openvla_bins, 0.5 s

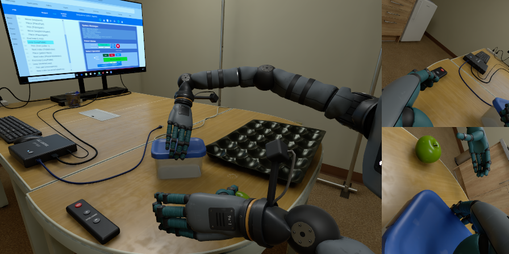R -37 67 722, -25 92 29, 11 32 -94, 96, tips 15 -19 119, 21 114 120, 4 111 123, -13 111 119, -28 102 104. L 11 133 456, -18 5 98, 98 -7 18, 96, tips 15 31 112, 21 -124 112, 4 -124 114, -13 -125 109, -29 -120 89. Camera 1132, 0 -94 -33

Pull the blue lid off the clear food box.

130 133 109 129 181 147 255 128 132 129 128 126 129 128 126 128 128 127 128 128 128 128 128 128 128 128 128 128 255 128 128 128 128 128 128 128 128 128 128 128 128 128 128 128
